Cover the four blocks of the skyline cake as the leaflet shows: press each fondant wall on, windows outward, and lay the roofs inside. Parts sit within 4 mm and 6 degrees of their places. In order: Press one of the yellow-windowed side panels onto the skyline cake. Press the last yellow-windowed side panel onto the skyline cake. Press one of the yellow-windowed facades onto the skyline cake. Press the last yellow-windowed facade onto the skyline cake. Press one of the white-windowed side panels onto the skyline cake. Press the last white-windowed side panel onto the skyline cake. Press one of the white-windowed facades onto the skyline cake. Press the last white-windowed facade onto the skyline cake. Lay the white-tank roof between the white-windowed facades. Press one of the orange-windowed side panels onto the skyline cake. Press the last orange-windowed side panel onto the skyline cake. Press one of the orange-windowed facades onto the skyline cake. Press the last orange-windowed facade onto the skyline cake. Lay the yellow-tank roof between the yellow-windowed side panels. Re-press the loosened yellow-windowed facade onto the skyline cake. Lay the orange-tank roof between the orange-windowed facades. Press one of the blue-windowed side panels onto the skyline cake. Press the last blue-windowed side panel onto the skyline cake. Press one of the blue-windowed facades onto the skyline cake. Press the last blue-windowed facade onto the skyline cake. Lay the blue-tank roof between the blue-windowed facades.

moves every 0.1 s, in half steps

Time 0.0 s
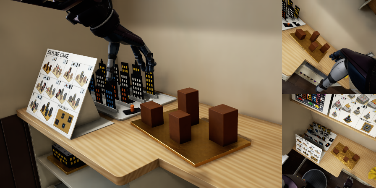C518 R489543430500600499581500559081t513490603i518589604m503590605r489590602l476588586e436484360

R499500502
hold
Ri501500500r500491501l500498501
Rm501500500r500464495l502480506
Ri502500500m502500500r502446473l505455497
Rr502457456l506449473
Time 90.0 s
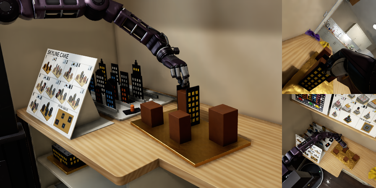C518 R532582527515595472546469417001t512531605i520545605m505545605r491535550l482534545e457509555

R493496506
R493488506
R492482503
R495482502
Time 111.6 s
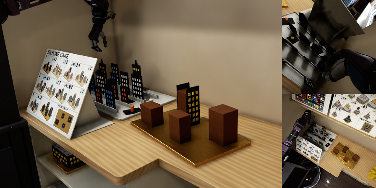C518 R449561641526591532430540441024t512521605i520558605m506558605r491533555l482533550e425486588

hold
hold
hold
hold
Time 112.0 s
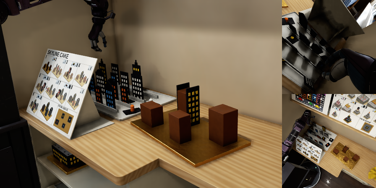C518 R448561641526591532430541441024t512521605i520558605m506558605r491533555l482533550e425486588

hold
R493520512t500501500i500499500m500499500
R490544525
R490568525
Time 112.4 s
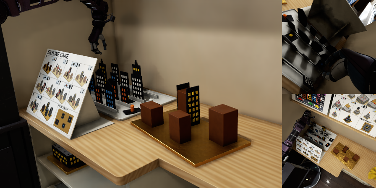C518 R447567644526591532430540441023t512522605i520557605m506557605r491533555l482533550e424491591

R493576518
R495572506
R494562501
R495550496
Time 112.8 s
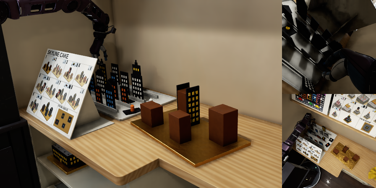C518 R447580646526591532430540441022t512522605i520557605m506557605r491533555l482533550e423502595

R497536495
R498520496
hold
hold
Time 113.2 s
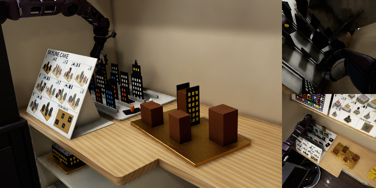C518 R447584646526591532430541441022t512522605i520557605m506557605r491533555l482533550e422506595

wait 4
Rt500505500i500496500m500496500
hold
Rt500505500i500495500m500495500
Rt500505500i500495500m500495500
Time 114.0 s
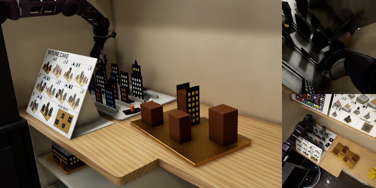C518 R447584646526591532430541441014t512526605i520553605m506553605r491533555l482533550e422506595

Rt500505500i500495500m500495500
Rt500505500i500495500m500495500
Rt500505500i500495500m500495500
Rt500505500i500495500m500495500
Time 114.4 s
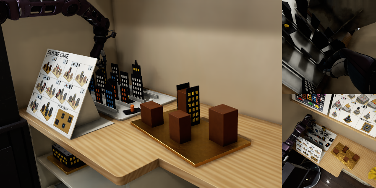C518 R447584646526591532430541441004t512531605i520548606m506547605r491533555l482533550e422506595

Rt500503499i499499500m500499500
Rt501508497i499497498m499498498r500501499l500500499
Rr500500497l501500498
Rt501509497i499495498m499496498
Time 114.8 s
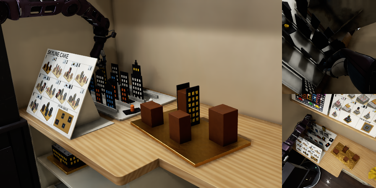C518 R447584646526591532430540441002t512532605i520547605m505547605r491534554l482533549e422506595

Rt501508498i499495499m500496499r500500498l501500498
R498494499501500498500r500500498l500500498
R498476499
R498456499
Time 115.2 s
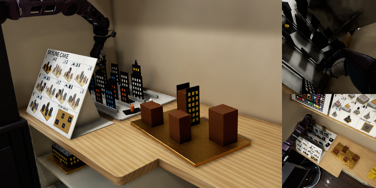C518 R447584646526591532430541442002t512532605i520547606m505547605r492534552l482533547e422504595

R497446497501504498500r500501498l500501499
R495452496500510500500
R494464498500520500500
R493474499499530502500
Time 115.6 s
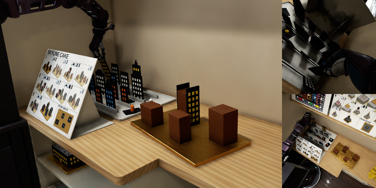C518 R447574646529591531426541446001t512533605i520546606m505547606r492534550l482534546e423497593

R494478501499536502500
R494478501499540502500
R496476502499542502500
R497476500499542502500
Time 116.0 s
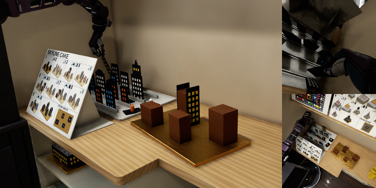C518 R446571645534591523416540463001t512533605i520546606m505547606r492534550l482534545e423494593

R499476502500544503500
R497476500500544503500
R497476500500542503500
R496476499499542502500
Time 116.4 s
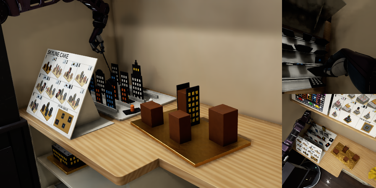C518 R446566645537592511408538492001t512533605i520546606m505547606r492534550l482534545e424491592

R497476500502542501500
R497478500502542501500
R497476500500544503500
R497476500500544503500t500506498m500495498r500501499l500501499
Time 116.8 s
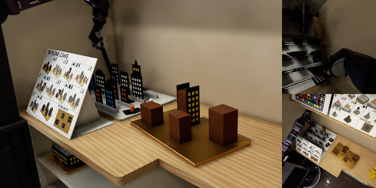C518 R446562645538593500409537519001t512533605i520546606m505547606r492534550l482534545e423487590

R497476500500542503500
R497476500502542501500
R498476499502542501500
R500476500502542501500
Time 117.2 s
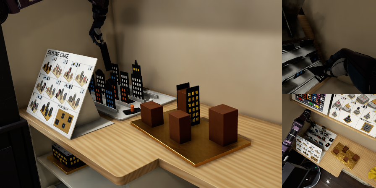C518 R446558645536593491416536541001t512533605i520546606m506546606r492535549l482535545e423482589

R500476500502542501500
R499476502502544501500
R499478502502544501500
R497478500502542501500
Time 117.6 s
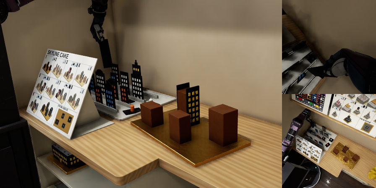C518 R446553645530594481433535566001t512533605i520545606m506546606r492535549l482535545e421477588

R498478499502542501500
R498478499502542501500
R498478499502544501500e493480497
R500476500502542501500
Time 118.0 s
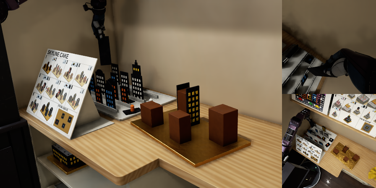C518 R445549645523594474454533583001t512533605i520545606m506546606r492535549l482535545e419472587

R500476500503542500500
R500478500503542500500
R498480499503540500500
R498480496502538501500
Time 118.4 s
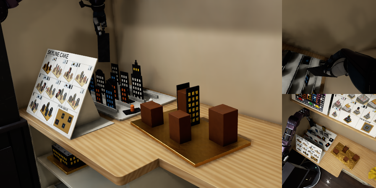C518 R445546645516594471476532592001t512533605i520545606m506546606r492535549l482535545e416467587

R498482490502534501500
R497486485503532500500
R496488473501530498500t502507498i499497499
R496492463501530498500
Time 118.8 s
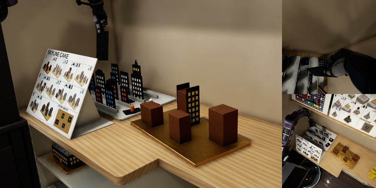C518 R445543643508595470497531595001t512533605i520545606m506546606r492535549l482535545e412461586

R497494453500530500500
R499498448500530500500
R505498450500528500500
R512500456501526498500
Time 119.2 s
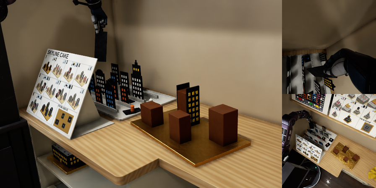C518 R444542635502595469517530594001t513532605i520546606m506546605r492535549l482535545e409455582

R522500464503524500500
R528498469500526500500
R537496473500528500500
R543496478501530498500
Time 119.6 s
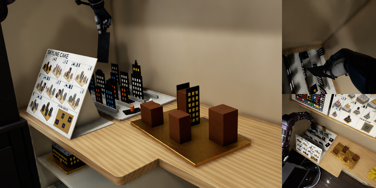C518 R450542628496595470535529589001t513532605i520546606m506546605r492535549l482535545e409454581

R545498482501528498500
R541500484501524498500
R527500489498516499500
Rt500507498i500497499m499496498
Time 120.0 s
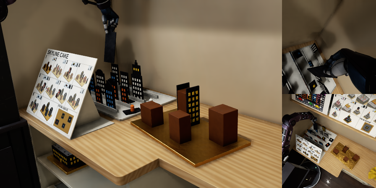C518 R458542625492596472549529582001t513532605i520546606m506546605r492535549l482535545e411456582

hold
R496498499501500498500
hold
hold
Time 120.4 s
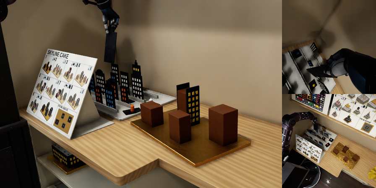C518 R458542625492596472550528582001t512532605i521546606m505546605r492535549l482535545e411456582

hold
hold
hold
R497498500
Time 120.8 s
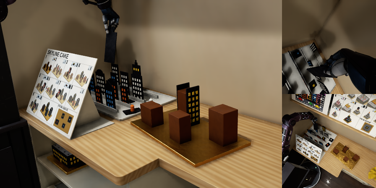C518 R458542625492596472550528582001t512532605i521546606m505546605r492535549l482535545e410456582

hold
R497500500
hold
hold
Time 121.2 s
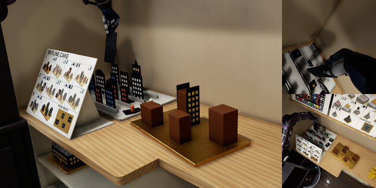C518 R458542625492596472550528582001t512532605i521546606m505546605r492535549l482535545e411456582

hold
B497500495
B488500482
B475501464
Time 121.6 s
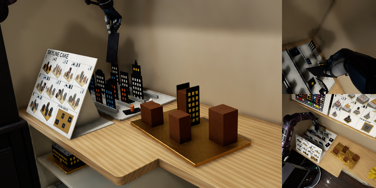C518 R463542620492595472553528580001t512532605i521546606m505546605r492535549l482535545e413456579

R505498491502500501500 B465502449
B460503441
B460503441
B466502450
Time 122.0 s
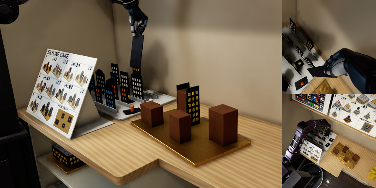C518 R493542583486596475565528570001t512532605i521546606m505546605r492535549l482535545e435456554

B477501465
B489500482
B492498486
B485493476
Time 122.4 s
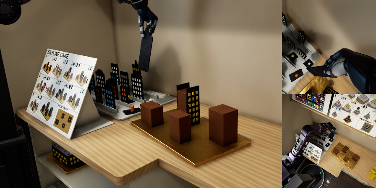C518 R500542572485596475570528566001t512532605i521546606m505546605r492535549l482535545e443456543

B474488458
B466485444
R511500483 B463485439
B465486443
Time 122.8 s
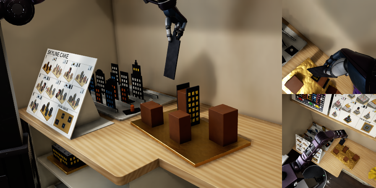C518 R527543536480596478579529554001t512532605i521546606m505546605r492535549l482535545e462456520

B472488453
R488494507 B483492471
hold
hold
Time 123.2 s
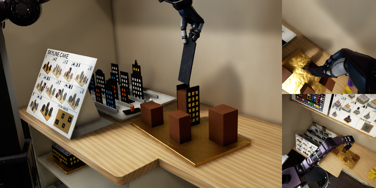C518 R535542520479596480583528548001t512532605i521546606m505546605r492535549l482535545e472456505

hold
hold
hold
hold
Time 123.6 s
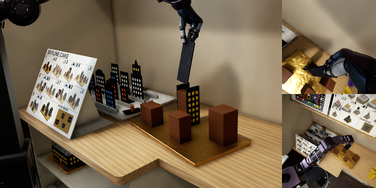C518 R534542520479596479583528548001t512532605i521546606m505546605r492535549l482535545e472456506

hold
hold
hold
hold
hold
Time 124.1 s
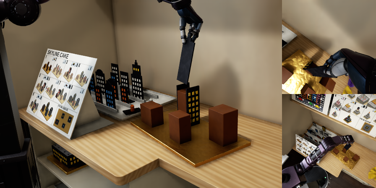C518 R534542521479596479583528548001t512532605i521546606m505546605r492535549l482535545e472456506

R514498515496500497500
R531498532493500495500
R543500542489500494500
R543506544489498494500
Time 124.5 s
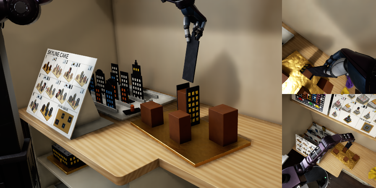C518 R539542525482595476584528547001t512532605i521546606m505546605r492535549l482535545e473460511

R536516537491498494500
R526528527495500495500
R516544515497500495500
R505558507
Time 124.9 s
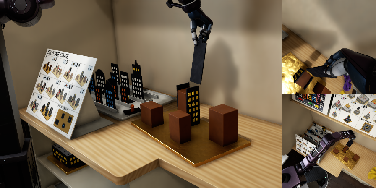C518 R546547531484594471584528546001t512532605i521546606m505546605r492535549l482535545e477469518

R498576502
R494590499
R494592499
R496584499
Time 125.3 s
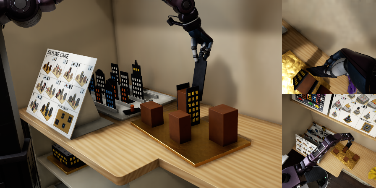C518 R545564531485594471584528546001t512532605i521546606m505546605r492535549l482535545e481478519

R498574500
R498562500
R496546499
R494532501
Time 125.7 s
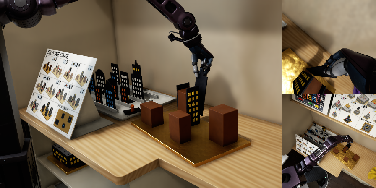C518 R546576531485594471584528546001t512532605i521546606m505546605r492535549l482535545e484487519

R496518501
hold
hold
hold
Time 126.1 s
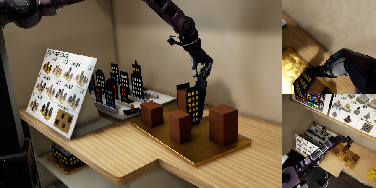C518 R545579531485594471584528546001t512532605i521546606m505546605r492535549l482535545e484489519

hold
hold
hold
R491496496
